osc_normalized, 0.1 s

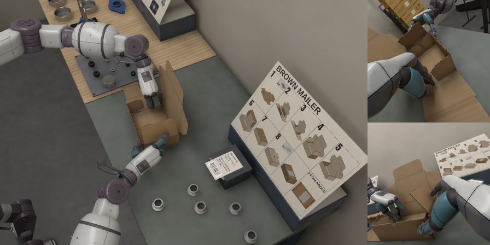R 699 -82 84, 47 75 -46, 86 -28 42, 69, tips 21 -3 153, 22 119 155, 8 55 93. L 784 131 24, 8 -8 -99, 8 99 -7, 0, tips 22 -48 152, 32 -63 154, 6 -68 154. Base. Camera 487 -785 1201, 26 53 -81, 90 -44 0

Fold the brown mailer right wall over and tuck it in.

[0.007, 0.014, -0.005, 0.019, 0.029, 0.057, -0.12, 0.000, 0.000, 0.000, 0.000, 0.000, 0.000, 0.000, 0.000, 0.000, 0.000, 0.000, 0.000, 0.000, 0.000, 0.000, 1.00, 0.000, 0.000, 0.000, 0.000, 0.000, 0.000, 0.000, 0.000, 0.000, 0.000, 0.000, 0.000]
